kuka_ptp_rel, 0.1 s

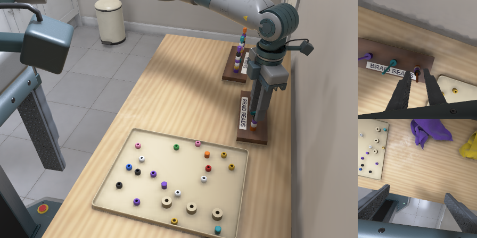R joints 120 57 -89 115 -63 106 -118, 480 -312 369, 0 0 -100, 0 -100 0, 128. L joints 87 27 -90 64 -92 87 -120, 760 224 90, 0 0 -100, 39 -92 0, 29. Torso joints 755. Base. Camera 669 -450 655, -13 72 -68, 98 18 0

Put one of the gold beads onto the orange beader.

L: PTP_REL {A1 1.20, A2 -0.10, A3 0.37, A4 0.64, A5 0.59, A6 1.28, A7 0.74}
